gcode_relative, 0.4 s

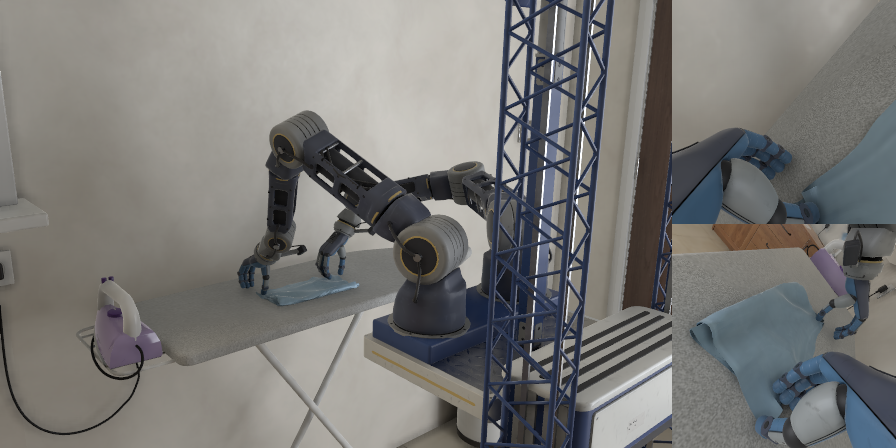R 765 -69 895, -1 -8 -100, 7 99 -8, 26, tips 12 21 105, 17 60 106, 3 58 106, -11 59 103. L 803 166 896, 10 1 -99, -99 -8 -10, 46, tips 13 -10 104, 17 -69 106, 3 -69 105, -10 -69 102. Camera -619 1012 1498, 76 -60 -25, -62 -79 0

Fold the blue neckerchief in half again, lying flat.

T1 G91 G1 X-1.1 Y-4.0 Z3.9 A2.9 B-0.4 C-0.1 S24.5
T1 M100 (index) -0.4 0.1 -1.0
T2 G91 G1 X0.2 Y-0.5 Z-0.1
T2 M100 (thumb) 0.0 0.3 1.0
